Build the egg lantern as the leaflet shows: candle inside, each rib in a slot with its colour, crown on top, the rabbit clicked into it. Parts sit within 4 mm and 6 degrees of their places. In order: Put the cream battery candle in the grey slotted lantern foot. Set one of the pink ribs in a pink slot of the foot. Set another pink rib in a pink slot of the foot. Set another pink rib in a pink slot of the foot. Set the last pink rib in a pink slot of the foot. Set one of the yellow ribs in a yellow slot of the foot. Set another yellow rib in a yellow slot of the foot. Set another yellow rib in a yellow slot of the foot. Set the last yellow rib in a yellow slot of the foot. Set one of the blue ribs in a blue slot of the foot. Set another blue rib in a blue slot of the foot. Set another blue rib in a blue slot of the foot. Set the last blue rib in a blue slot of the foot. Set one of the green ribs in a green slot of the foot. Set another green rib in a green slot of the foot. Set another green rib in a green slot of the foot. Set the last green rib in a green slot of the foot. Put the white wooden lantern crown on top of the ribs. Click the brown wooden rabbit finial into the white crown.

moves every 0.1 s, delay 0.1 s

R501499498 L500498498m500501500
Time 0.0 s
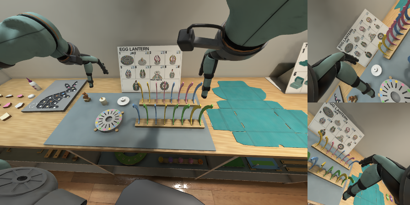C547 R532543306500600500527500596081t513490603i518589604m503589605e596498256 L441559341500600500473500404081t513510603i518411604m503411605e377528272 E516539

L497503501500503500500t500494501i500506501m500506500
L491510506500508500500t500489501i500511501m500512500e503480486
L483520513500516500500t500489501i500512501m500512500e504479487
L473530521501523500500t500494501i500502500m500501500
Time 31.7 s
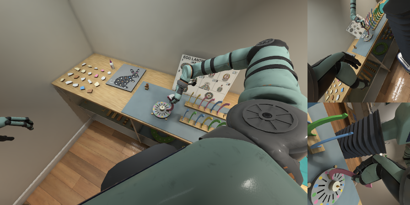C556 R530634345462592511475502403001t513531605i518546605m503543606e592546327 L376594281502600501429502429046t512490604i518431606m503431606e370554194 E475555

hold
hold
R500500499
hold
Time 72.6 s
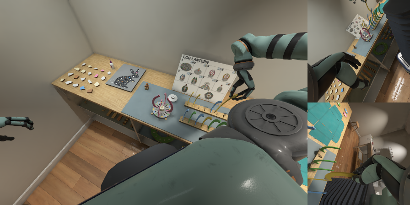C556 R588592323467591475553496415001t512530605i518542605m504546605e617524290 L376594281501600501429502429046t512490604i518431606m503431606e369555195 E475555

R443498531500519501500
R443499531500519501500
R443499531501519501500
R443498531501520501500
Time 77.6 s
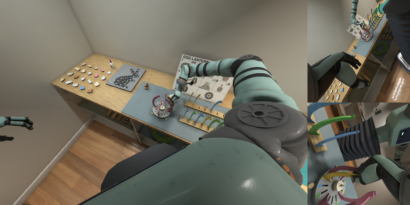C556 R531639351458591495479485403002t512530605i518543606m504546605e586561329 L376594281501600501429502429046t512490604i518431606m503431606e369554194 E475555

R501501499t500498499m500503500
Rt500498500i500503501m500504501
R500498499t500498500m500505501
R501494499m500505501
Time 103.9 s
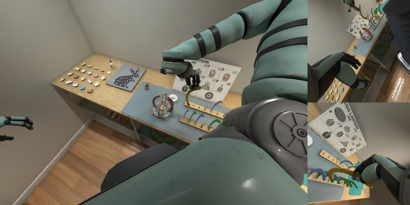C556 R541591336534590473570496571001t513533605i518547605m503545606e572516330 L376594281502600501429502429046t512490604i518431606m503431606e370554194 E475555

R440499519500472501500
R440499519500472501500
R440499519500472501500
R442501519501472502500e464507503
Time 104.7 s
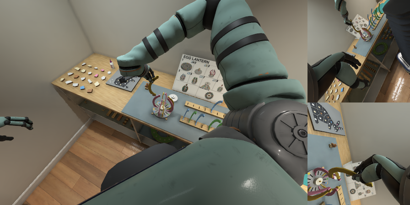C556 R497596352544590500506497600001t513533605i518547605m503545606e541520335 L376594281502600501429502429046t512490604i518431606m503431606e370554195 E475555

R504556500
R505555500
R505548499e487531502
R504538499e488523500
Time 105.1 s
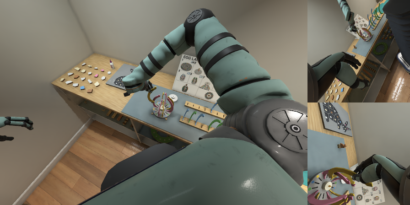C556 R496620353544590502502497600001t513533605i518547605m503545606e534533337 L376594281501600501429502429046t512490604i518431606m503431606e370554195 E475555

R503525499
R503513498500499501500
R503506498
hold
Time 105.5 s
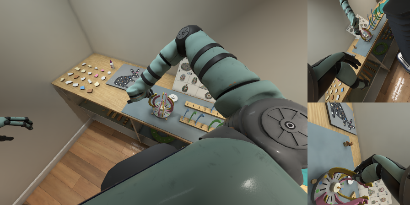C556 R497632352543590502502497600001t513533605i518547605m503545606e530541337 L376594281502600501429502429046t512490604i518431606m503431606e370554194 E475555

hold
hold
R505500500500497500500
R509501500499494500500
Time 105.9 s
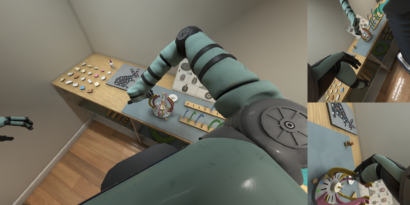C556 R497633352543590503501497600001t513533605i518547605m503545606e530541337 L376594281502600501429502429046t512490604i518431606m503431606e370554195 E475555

R511502500498494499500
R511502500498494499500
R509501499498495499500
R506500499
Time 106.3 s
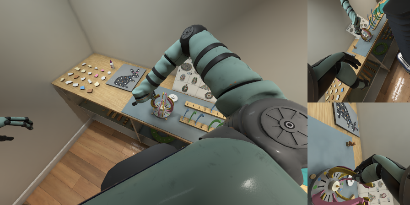C556 R501634352544590504491500600001t513533605i518547605m503545606e535540338 L376594281502600501429502429046t512490604i518431606m503431606e370554194 E475555

R502500500500499500500
hold
R501500499
hold
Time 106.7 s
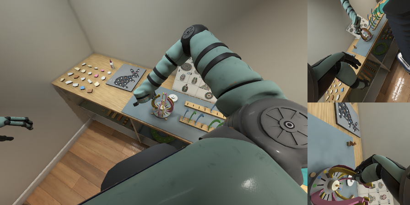C556 R502635352544590505490500599001t513533605i518547605m503545606e535540338 L376594281502600501429502429046t512490604i518431606m503431606e370554195 E475555

hold
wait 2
R502500499
R503500498
R503501498
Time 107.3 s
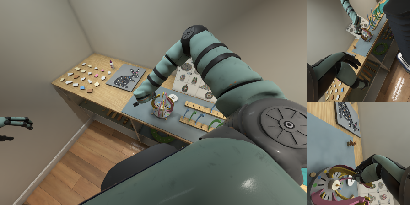C556 R502635352544590505490500599001t513533605i518547605m503545606e535541338 L376594281502600501429502429046t512490604i518431606m503431606e370554195 E475555

R502502499
R501503499
R501504499
hold
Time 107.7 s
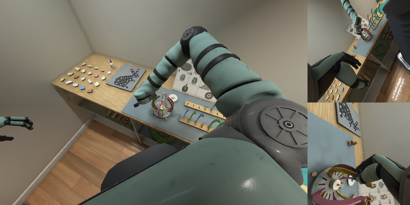C556 R502637352544590505490500599001t513533605i518547605m503545606e535542338 L376594281502600501429502429046t512490604i518431606m503431606e370554195 E475555

hold
hold
R502501500
R502504500t499503499i500498499
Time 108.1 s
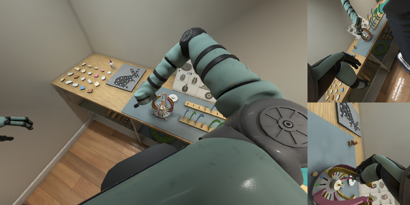C556 R502637352544590505490500599001t513533605i518547605m503545606e534542338 L376594281502600501429502429046t512490604i518431606m503431606e370554194 E475555

R502505499t500501500i500499500m500499500
R501504499t500499500i500501500m500501500
R501502499t500499500i500502500m500502500
R502501499t500498500i500502500m500502500
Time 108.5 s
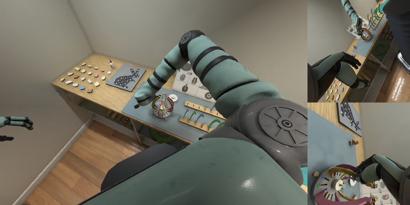C556 R502640352544590505490500600002t513532605i518547606m503546606e534544338 L376594281502600501429502429046t512490604i518431606m503431606e370554195 E475555

R502500499t500497500i500503500m500503500
R501498499t500497500i500503500m500504500
R499494499i500501500m500504500
R497490499m500504500
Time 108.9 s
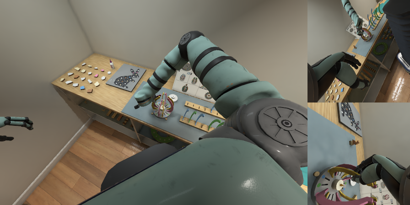C556 R502640352544590505490500599008t513529605i518551605m503549606e534544338 L376594281502600501429502429046t512490604i518431606m503431606e370554195 E475555

R492480499t500499500m500503500
R488469498t500498500i500501500
R492464497500503500500t500496500i500503500m500503500e501476498
R501465498500507500500e507479499
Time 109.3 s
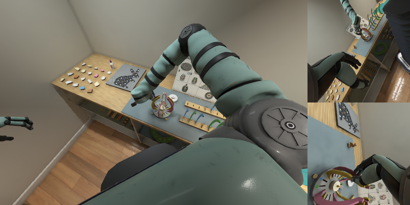C556 R498632351544590505490500599011t512528605i518550605m503552606e532538337 L376594281502600501429502429046t512490604i518431606m503431606e370554194 E475555

R524476498500513500500m500501500
R547489498500520500500
R560496499500524500500
R565499499500525500500
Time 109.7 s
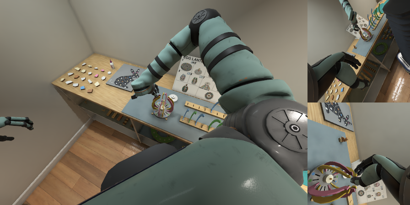C556 R508622350543590496510499600016t512525605i518553605m503554606e541531338 L376594281502600501429502429046t512490604i518431606m503431606e370554195 E475555

R566500498500525499500
R566500498500525499500
R566499498501526499500e550501492
R566499497501526499500
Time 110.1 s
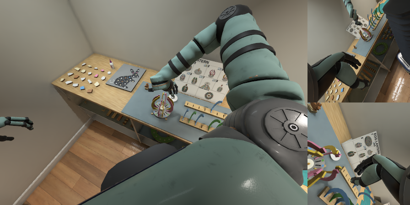C556 R535622349539590481546500589016t512524605i518553606m503554606e560529337 L376594281502600501429502429046t512490604i518431606m503431606e370554194 E475555

R567500497500525499500
R567500498500525499500
R567500498501526499500
R566499497501525499500
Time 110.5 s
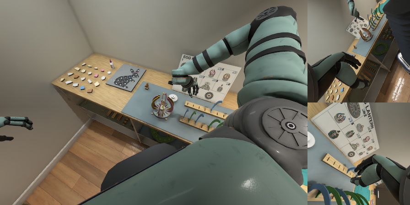C556 R564621348529590468576499564016t512524605i518553606m503554606e583529330 L376594281502600501429502429046t512490604i518431606m503431606e370554195 E475555

R566499497500525499500
R566499497500525499500e533506475
R565499497501525499500e529508476
R566499497501525499500e520504481
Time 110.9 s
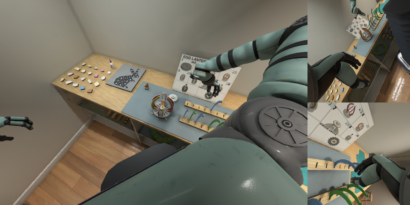C556 R592622347514590459595498530016t512524605i518553606m503554606e600530318 L376594281502600501429502429046t512490604i518431606m503431606e369554195 E475555

R565499497500524499500e513504487
R564499497500524499500e511509490
R565499496501525498500
R562501496501523498500
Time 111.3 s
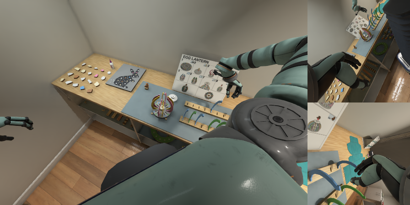C556 R621622346498590457600498491016t512524605i518553606m503554606e607532312 L376594281502600501429502429046t512490604i518431606m503431606e369554195 E475555

R549507494501518499500
R534516490501513499500
R515526486500507499500
R501531484500502499500
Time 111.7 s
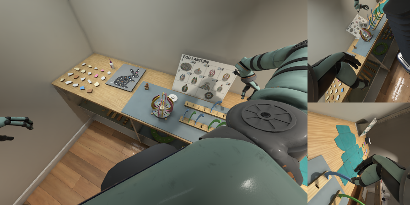C556 R643627342486590459592497461016t512524605i518553606m503554606e606543314 L376594281501600501429502429046t512490604i518431606m503431606e369554195 E475555

R496528486
R496522489t500505500i500497500m500496500
R497513492t500508500i500494500m500494500
R498506496m500494500
